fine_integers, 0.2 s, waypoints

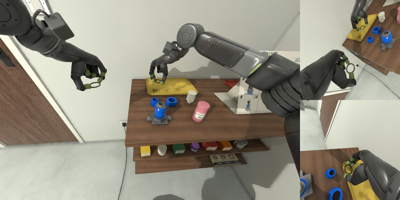R 669 -116 965, 0 0 -100, 75 66 0, 30, tips 15 23 124, 24 67 125, 6 68 125, -10 42 58, -22 41 52. L 548 130 1013, 0 0 -100, -87 50 0, 18, tips 17 -24 106, 17 -69 108, 6 -44 67, -10 -42 59, -22 -40 54. Base. Head -8 22. Camera 230 -12 1193, 78 -12 -62, -13 -99 4
66923,-11575,96463,12952,28590,5,2955,1456,2271,12395,2367,6687,12535,597,6766,12504,-985,4199,5765,-2184,4142,5199,54841,13028,101281,-15758,27158,46,1779,1691,-2369,10648,1739,-6922,10793,628,-4374,6688,-989,-4184,5942,-2154,-4025,5373,0,0,0,-1321,3863

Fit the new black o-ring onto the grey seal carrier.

63644,-11326,97443,11568,29187,-1,1512,1547,2979,12291,2315,6291,12449,596,6553,12451,-988,4203,5758,-2158,4098,5236,54861,13057,101364,-15752,27149,24,1380,1666,-2562,10545,1800,-6510,10640,626,-4373,6731,-993,-4194,5931,-2134,-4027,5363,-2,1,0,-1321,3862
